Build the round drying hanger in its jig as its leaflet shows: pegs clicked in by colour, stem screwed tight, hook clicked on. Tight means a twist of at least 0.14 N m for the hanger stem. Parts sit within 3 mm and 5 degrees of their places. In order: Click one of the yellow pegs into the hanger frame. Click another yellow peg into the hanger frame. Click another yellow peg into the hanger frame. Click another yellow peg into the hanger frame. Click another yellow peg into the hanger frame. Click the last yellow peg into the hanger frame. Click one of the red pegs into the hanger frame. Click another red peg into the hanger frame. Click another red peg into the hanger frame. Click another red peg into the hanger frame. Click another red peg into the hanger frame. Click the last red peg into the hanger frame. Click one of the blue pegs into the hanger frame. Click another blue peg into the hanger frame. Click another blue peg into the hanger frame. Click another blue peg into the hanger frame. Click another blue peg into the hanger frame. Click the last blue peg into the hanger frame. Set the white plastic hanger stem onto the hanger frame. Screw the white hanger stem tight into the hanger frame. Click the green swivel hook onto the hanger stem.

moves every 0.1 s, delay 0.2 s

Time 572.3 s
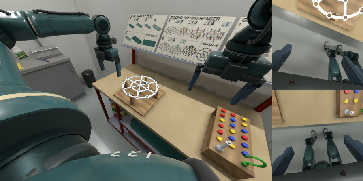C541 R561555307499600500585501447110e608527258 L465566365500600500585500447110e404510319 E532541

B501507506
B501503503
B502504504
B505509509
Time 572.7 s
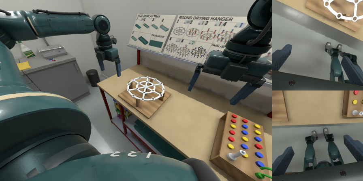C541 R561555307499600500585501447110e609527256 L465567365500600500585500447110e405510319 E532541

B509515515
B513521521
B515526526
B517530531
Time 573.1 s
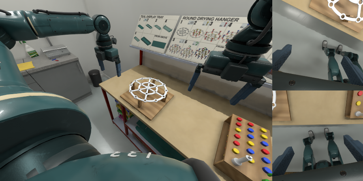C541 R561555307499600501585501447110e608527257 L464566365500600500585500447110e405510319 E532541

B519533534
B521536536
B521537537
B521537538
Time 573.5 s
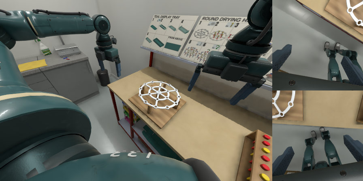C541 R561555307499600500585501447110e609527257 L464566365500600500585500447110e405510319 E532541

B520536538
B519535535
B518532532
B517528529
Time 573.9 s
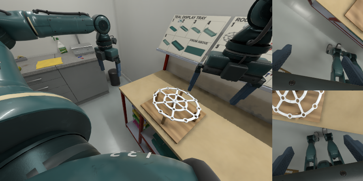C541 R561555307499600500585501447110e609527256 L464566365500600500585500447110e405510319 E532541

B514524525
B511519520
B508514514
B505508508
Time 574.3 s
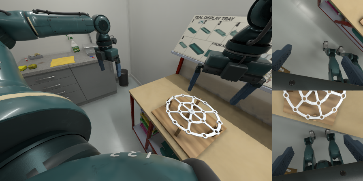C541 R561555307499600500585501447110e608527258 L464567365500600500585500447110e404510319 E532541

hold
hold
hold
hold
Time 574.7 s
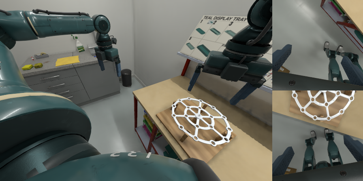C541 R561555307499600500585501447110e609527256 L465567365500600500585500447110e405510319 E532541

hold
hold
hold
hold
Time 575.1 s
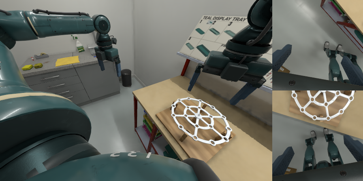C541 R561555307499600500585501447110e609527256 L464566365500600500585500447110e405510319 E532541

E488500
E464500
E431501
E399501
E372501
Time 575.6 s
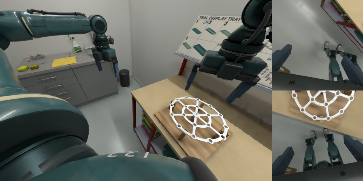C541 R557555310499600500587501451110e607527261 L458566363500600500587500451110e401510314 E529541

E356501
E351501
E357501
E376501
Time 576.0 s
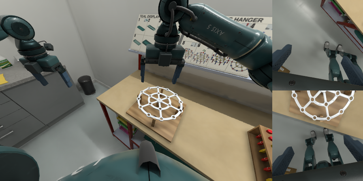C542 R514555328499600500600501498110e581527309 L401566329500600500600500498110e374510259 E501542

E404501
E440500
hold
hold
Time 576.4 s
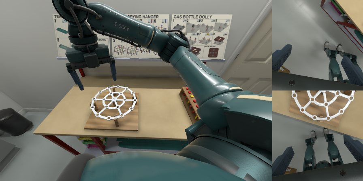C542 R460555321499600499586501551110e527527341 L365566261500600500585500552110e379510188 E469542

hold
hold
hold
hold
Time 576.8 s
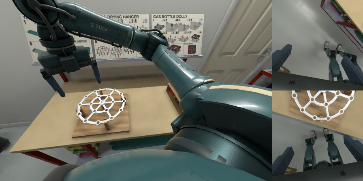C542 R451555316499600499580501560110e516527343 L363566247500600500580500561110e385510175 E463542

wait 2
R501501499498501500500
R503502498496503501500
R504503497494505501500e508501503
R506503496491507501500e512501504
R507502494489509501500e515503505
R509502492487511501500e518505506
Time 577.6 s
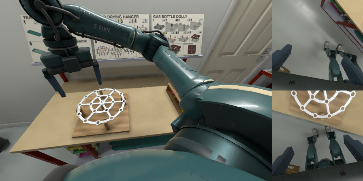C542 R453555315498600493583506556110e519528344 L363566247500600500580500561110e385510175 E463542

R510502491484512500500e521504506
R511501490482515500500e523507506
R512498488479517499500e528508506
R513494487476519498500e530507505
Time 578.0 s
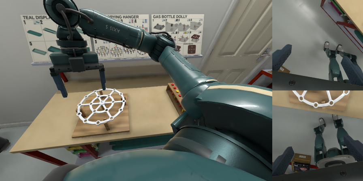C542 R456556312495597475590515541110e526530346 L363566247500600500580500561110e385510175 E463542

R513491487474522497500e534509504
R513487488472524496500e535509502
R512481489469525494500e538509500
R511476492466527492500e541510498
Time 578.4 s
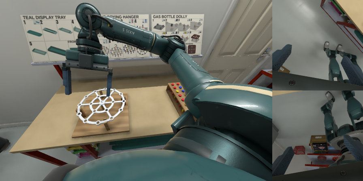C542 R461554307485584447597521507110e539533348 L363566247500600500580500561110e385510175 E463542

R510472496464528491500e544509495
R509467502461529489500e545510492
R509464510457530487500e547509488 Le500500500
R509462518455530485500e548508484
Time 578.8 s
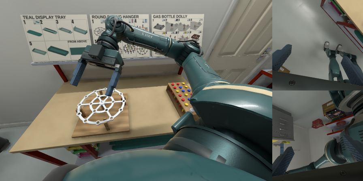C542 R466544303466553423592503461110e556537347 L363566247500600500580500561110e385510175 E463542

R509462528451529484500e548507481
R510464537448528485500e547506477
R513469548445528485500e547504472
R518476556442527485500e546502468
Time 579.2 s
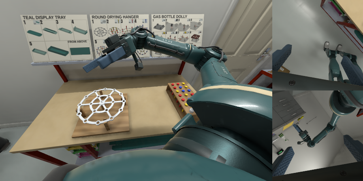C542 R470528311436510423563450441110e577541341 L363566247500600500580500561110e385510175 E463542

R523484563439526486500
R529494566437525489500
R537506567436525492500
R544518564436524495500e535494454
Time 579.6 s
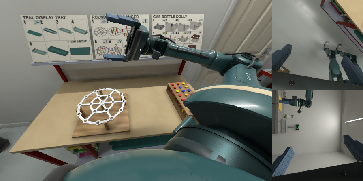C542 R477518334410476464530405488110e596541327 L363566247500600500580500561110e385510175 E463542

R552529559434524499500
R558538549435524503500
R563549539436526505500
R568556530440529504500
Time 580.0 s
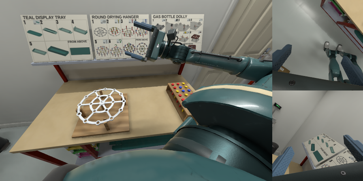C542 R496525362406478525533431564110e611538307 L363566247500600500580500561110e385510175 E463542

R566555521452529500500
R562550515465526493500e507502467
R557544509475522488500e505507475
R554541504480519486500e503508481
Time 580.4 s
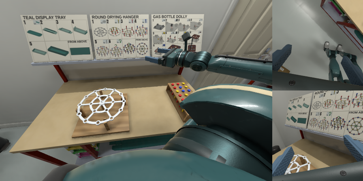C542 R524547375426514566567499574110e618533286 L363566247500600500580500561110e385510175 E463542

R553538499481517486500e503509483
R551535493481515487500e502510485
R549533487481513488500e501509486
R545531483481512489500e501510488
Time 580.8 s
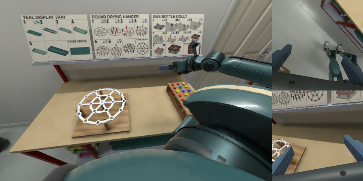C542 R548565377453549574586507550110e619537276 L363566247500600500580500561110e385510175 E463542

R541528479482511490500e501509489
R537526476482510492500e500507489
R533523474482509493500e500508490
R529519473483508494500e500508491
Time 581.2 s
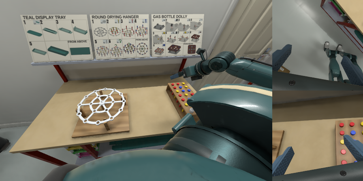C542 R568578369476574563595504532110e620541270 L363566247500600500580500561110e385510175 E463542

R525517473485506495500e499509491
R521515474486505496500e499508492
R518512475487505497500e499505493
R515510477488504497500e499506495
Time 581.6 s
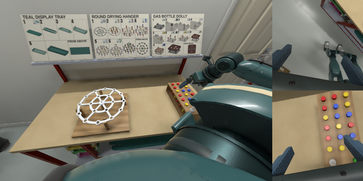C542 R582588356490590543598502519110e619546264 L363566247500600500580500561110e385510175 E463542

R512508480489503497500e500505496
R510507483491503498500e499505498
R508505486493502499500e499503498
R506503490495501499500e500501497
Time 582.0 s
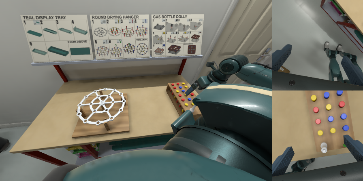C542 R587592348495596529599501514110e619547263 L363566247500600500580500561110e385510175 E463542

R504502493496501499500e500503499
R502501496e500501499
hold
hold
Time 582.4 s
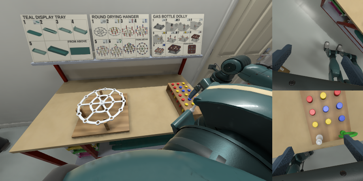C542 R590593343497598521599501511110e619549262 L363566247500600500580500561110e385510175 E463542

hold
R499510504500500500460
R498521509500500500460
R497532514500500500460
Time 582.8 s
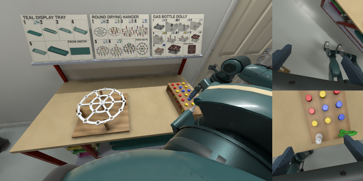C542 R590594343497598521599501511110e619549262 L363566247500600500580500561110e385510175 E463542

R497538517500500500460e501505517
R497538516500500500460e500508518
R496533515500500500460e500507517
R496524511500500500464
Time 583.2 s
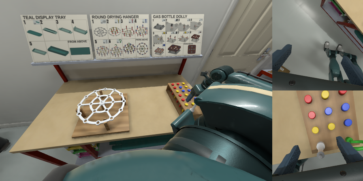C542 R589608349497598520599501511076e619549267 L363566247500600500580500561110e385510175 E463542

R497516507
R498508502
hold
hold
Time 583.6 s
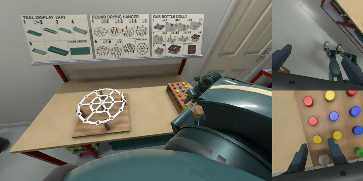C542 R588618353497598520599501511040e619551274 L363566247500600500580500561110e385510175 E463542

hold
R499510503
R499520505
R499519505
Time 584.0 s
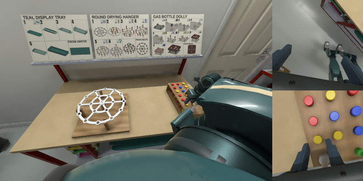C542 R587618353497598520599501511036e619551274 L363566247500600500580500561110e385510175 E463542

R500511504
R500504502
hold
R500500500
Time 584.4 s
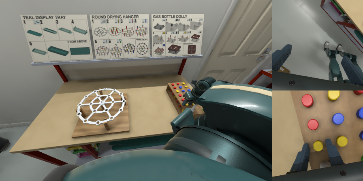C542 R587625355497598520599501511036e619551277 L363566247500600500580500561110e385510175 E463542

R500500500501500500465
hold
hold
hold
hold
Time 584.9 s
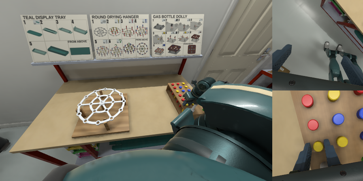C542 R587625355497598521599501511024e619552277 L363566247500600500580500561110e385510175 E463542

hold
R500499500e500503498
R500490500e500502497
R500479501e500499497
R500468501e500497498
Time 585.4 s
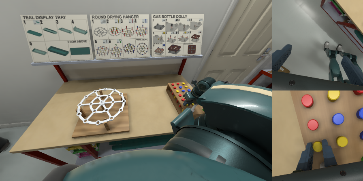C542 R587625355497598521599501511021e619552277 L363566247500600500580500561110e385510175 E463542

R499461502e501496497
R499460502e500498500
R495461501
R480467501
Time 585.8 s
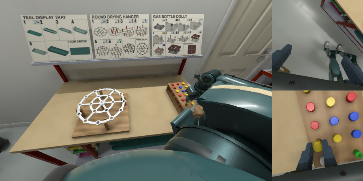C542 R587612355497598521599501511021e619551275 L363566247500600500580500561110e385510175 E463542

R463474500
R452484499
R447492498e495497533
R444497498e491498540
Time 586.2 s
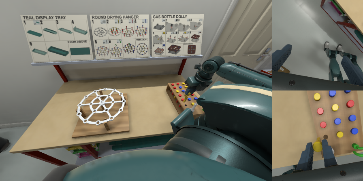C542 R576597355497598521599500511021e618548283 L363566247500600500580500561110e385510175 E463542

R443499499
R444499500
R444499500
R444498501
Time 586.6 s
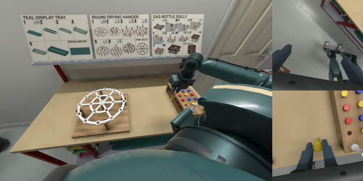C542 R555596355497598521599500511021e615547297 L363566247500600500580500561110e385510175 E463542

R444498501
R443497500
R443497499
R444498499
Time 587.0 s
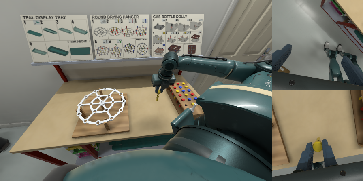C542 R531595355498598521599500511021e603542319 L363566247500600500580500561110e385510175 E463542

R444500499e449489536
R444500499e449488530
R443500499500499501500
R443498500
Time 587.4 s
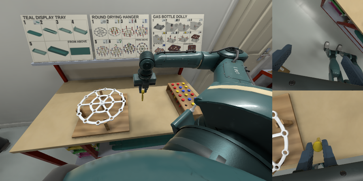C542 R507595355498598521599500511021e583538337 L363567247500600500580500561110e385510175 E463542

R444495500
R446497500
R447499501
R446501501
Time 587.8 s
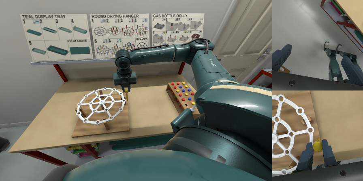C542 R480592355497598520599501512021e553533347 L363565247500600500580500561110e385509175 E463542

R446502501e447500499
R446502500e448500495
R446501500e449501491
R446500500e447501486
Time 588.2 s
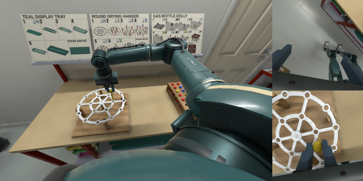C542 R456594355497598520599501512021e529534347 L363566247500600500580500561110e385510175 E463542

R445498500
R450502500
R458507502
R471511502
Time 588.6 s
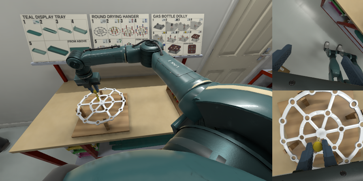C542 R433593355497598520599500511021e507535340 L363566247500600500580500561110e385510175 E463542

R484512501
R495509501
R499503502
hold
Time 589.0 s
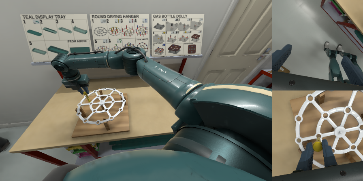C542 R422597355497598520599501512021e498538335 L363566247500600500580500561110e385510175 E463542

hold
R501503500
R503507501
R502512501
